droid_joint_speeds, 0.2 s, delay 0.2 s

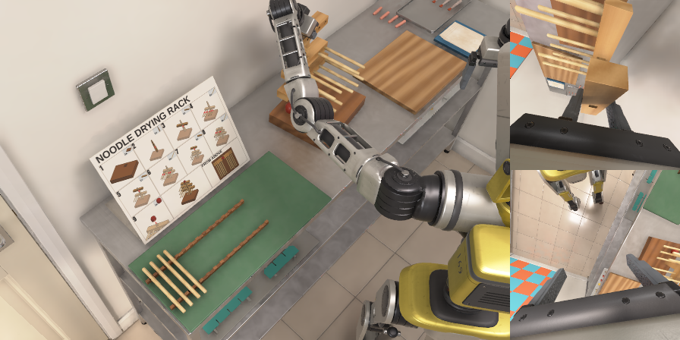R joints 117 5 -68 81 -64 115 -92, 340 29 445, 0 0 -100, 0 100 0, 110. L joints 77 44 -19 44 61 -91 -41, 621 477 320, 58 -28 -77, 45 90 0, 40. Torso joints 477. Base. Camera -570 426 1253, 58 10 -81, 17 -99 0

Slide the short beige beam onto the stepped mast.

[0.00, 0.00, 0.00, 0.00, 0.00, 0.00, 0.00, 0.00, -0.04, -0.01, 0.01, -0.02, 0.00, 0.04, -0.03, 0.73, 0.000, 0.000, 0.000, 0.00]
